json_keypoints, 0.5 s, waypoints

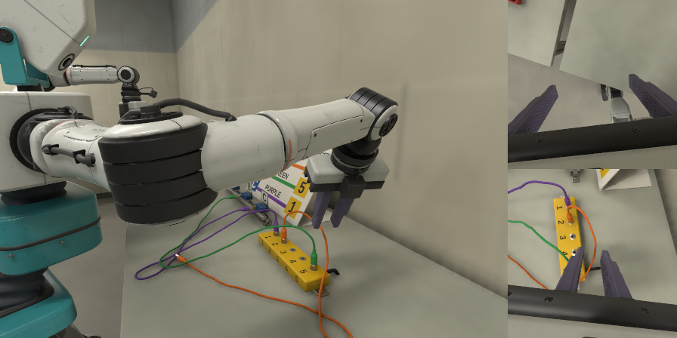R 405 -531 124, 34 38 -86, 73 -68 -1, 30. L 428 258 218, 0 0 -100, 0 -100 0, 128. Base. Camera -101 -761 363, 75 62 -23, 63 -77 -2
{"right": {"points": [363.6, -577.2, 226.4, 386.4, -513.9, 123.9, 423.1, -548.4, 123.1]}, "left": {"points": [427.7, 258.1, 337.5, 428.0, 184.0, 217.5, 427.8, 332.0, 217.5]}, "base": [0.0, 0.0, 0.000]}

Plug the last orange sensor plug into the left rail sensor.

{"right": {"points": [383.3, -564.6, 188.0, 404.8, -503.2, 84.1, 441.8, -537.4, 83.8]}, "left": {"points": [427.6, 258.1, 337.6, 427.8, 184.1, 217.6, 427.6, 332.1, 217.6]}, "base": [-0.1, 0.0, 0.000]}
